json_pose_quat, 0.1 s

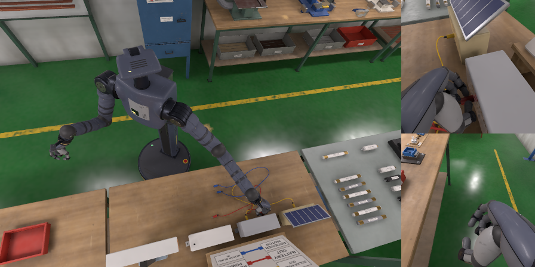R 502 -308 174, 35 26 -90, 34 -93 -14, 11, tips 17 29 106, 18 66 108, 6 44 74, -10 40 66, -22 39 60. L 237 874 38, 46 24 -85, 65 -75 14, 2, tips 17 -34 106, 18 -58 107, 6 -44 69, -10 -41 60, -21 -39 54. Base. Camera 584 508 1310, -47 -14 -87, -43 90 8
{"right": {"position": [0.502, -0.308, 0.174], "rotation": [0.105, -0.962, -0.153, -0.201], "gripper": 0.011, "thumb": [0.017, 0.029, 0.106], "index": [0.018, 0.066, 0.108], "middle": [0.006, 0.044, 0.074], "ring": [-0.010, 0.040, 0.066], "little": [-0.022, 0.039, 0.060]}, "left": {"position": [0.237, 0.874, 0.038], "rotation": [0.027, -0.894, -0.355, -0.270], "gripper": 0.002, "thumb": [0.017, -0.034, 0.106], "index": [0.018, -0.058, 0.107], "middle": [0.006, -0.044, 0.069], "ring": [-0.010, -0.041, 0.060], "little": [-0.021, -0.039, 0.054]}, "base": [0.000, 0.000, 0.000]}

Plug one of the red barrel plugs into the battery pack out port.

{"right": {"thumb": [0.017, 0.028, 0.106], "middle": [0.006, 0.043, 0.074], "little": [-0.021, 0.039, 0.059]}, "left": {"position": [0.235, 0.873, 0.045], "gripper": 0.013, "thumb": [0.018, -0.026, 0.107], "index": [0.017, -0.067, 0.108], "middle": [0.006, -0.043, 0.073], "ring": [-0.010, -0.041, 0.065], "little": [-0.021, -0.040, 0.058]}, "base": [0.000, 0.000, -0.001]}
